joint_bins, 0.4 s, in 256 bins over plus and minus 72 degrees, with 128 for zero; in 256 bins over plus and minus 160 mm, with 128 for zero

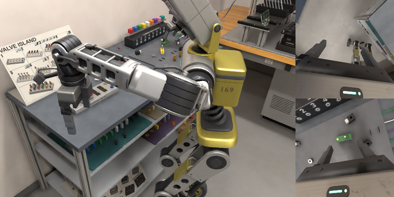R joints 84 107 -96 57 -76 57 -15, 214 -802 90, 33 -26 -91, -62 -78 0, 78. L joints -14 124 28 95 124 -97 20, 385 383 317, 0 0 -100, 0 -100 0, 110. Torso joints 381. Base. Camera 103 933 805, 12 -80 -59, -99 -15 1

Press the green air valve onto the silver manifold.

131 116 108 113 146 117 118 181 128 128 128 128 128 128 128 255 128 128 128 128
